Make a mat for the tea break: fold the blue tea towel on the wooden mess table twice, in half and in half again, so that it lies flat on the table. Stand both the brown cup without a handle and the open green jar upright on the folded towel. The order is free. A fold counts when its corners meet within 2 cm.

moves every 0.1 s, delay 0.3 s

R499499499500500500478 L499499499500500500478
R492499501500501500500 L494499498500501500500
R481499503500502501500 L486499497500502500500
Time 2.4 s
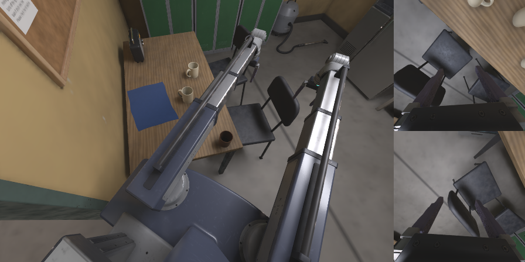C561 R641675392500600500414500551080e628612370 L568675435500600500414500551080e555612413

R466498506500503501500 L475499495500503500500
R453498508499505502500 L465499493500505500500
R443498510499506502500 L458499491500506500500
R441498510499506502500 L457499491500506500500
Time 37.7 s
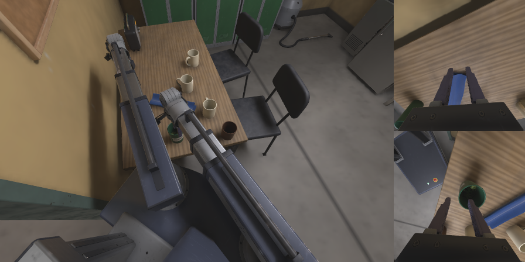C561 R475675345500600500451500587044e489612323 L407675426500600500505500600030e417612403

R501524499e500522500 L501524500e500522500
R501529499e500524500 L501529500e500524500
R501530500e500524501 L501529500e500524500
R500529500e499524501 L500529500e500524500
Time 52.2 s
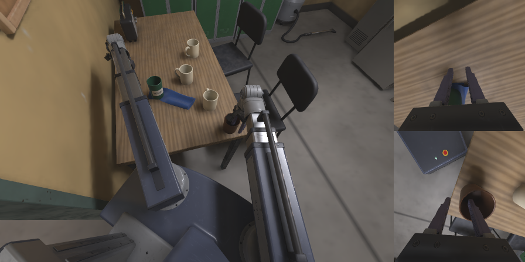C561 R547675350500600500451500587044e547613324 L407675426500600500505500600030e417613403

R501499499500500500460
R501499499500500500460
R501499499500500500466
hold
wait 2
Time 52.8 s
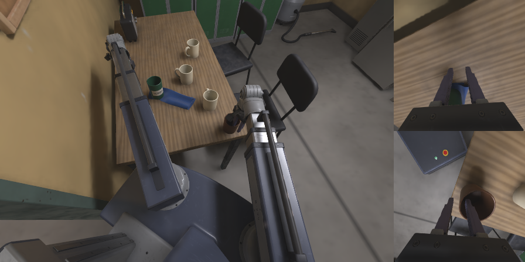C561 R547675350500600500451500587024e547613324 L407675426500600500505500600030e417613403

hold
hold
R501499500 L501498500
R501494500e499494504 L501493500e500494500
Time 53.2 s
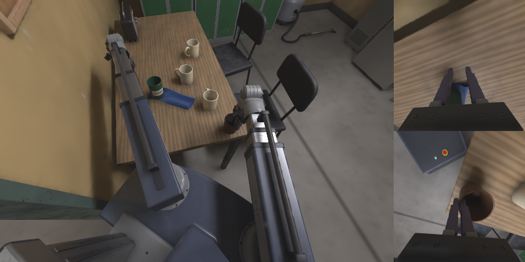C561 R547675350500600501451499587005e547613324 L407675426500600500505500600030e417613403

R501485499e499486504 L501485500e500486500
R501477500e499479502 L500476499e500479500
R501474499e500476501 L500473499e500476499
R501476499e500477500 L500476499e500477500
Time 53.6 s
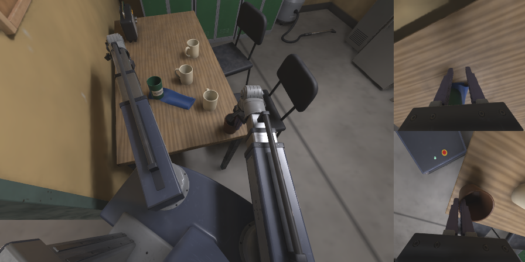C561 R547675350500600501451499587004e547613324 L407675426500600500505500600030e417613403

R501484499e500485500 L501484500e500485500
hold
L501498500
hold
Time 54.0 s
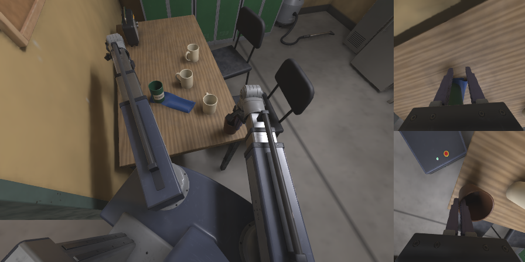C561 R547675350500600500451500587004e547612325 L407675426500600500505500600030e417612403

R500499500
hold
hold
R496499501500499500500
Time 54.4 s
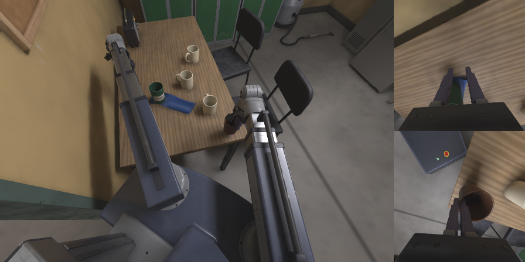C561 R547675350500600500451500587004e547612324 L407675426500600500505500600030e417612403

R489499504501498500500
R481499508501497500500
R475499510501496500500
R467499514501494500500
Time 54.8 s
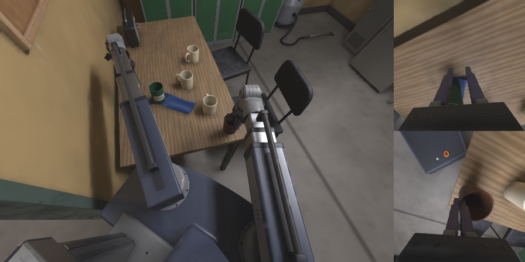C561 R546675350500600500450500587004e547613325 L407675426500600500505500600030e417613403

R461499517501493500500
R458499520501493501500
R457499521500494501500
R458499522500494501500
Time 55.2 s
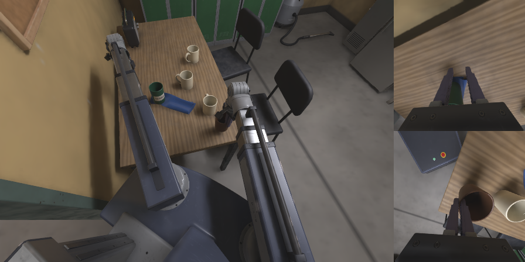C561 R534675355501600502445499583004e538613328 L407675426500600500505500600030e417613403

R459499523500495501500
R461499524500497502500
R461499526
R463499528499500501500
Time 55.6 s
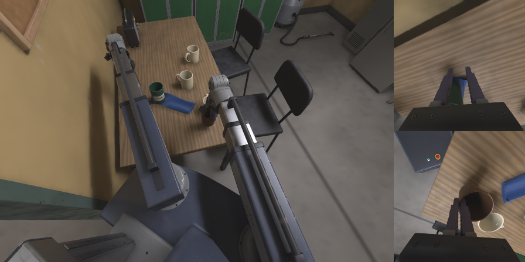C561 R517675364501600502437499578004e524613337 L407675426500600500505500600030e417613403

R463499529499502501500
R465499531499505501500
R467499532500507500500
R472499530500509500500
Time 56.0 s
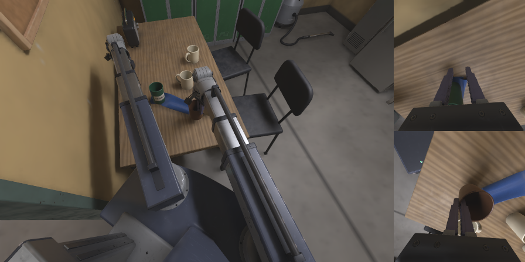C561 R501675375499600500436499577004e511613348 L407675426500600500505500600030e417613403

R477499526500509500500
R484498520500508500500
R489498514501506500500
R494498507501503500500
